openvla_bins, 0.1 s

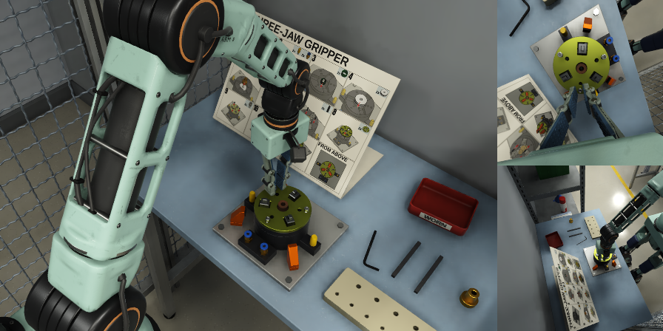R 57 37 994, -1 67 74, -81 43 -40, 16. Base. Camera 867, 1 -67 -74

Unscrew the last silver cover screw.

128 128 128 128 157 160 28 128 128 128
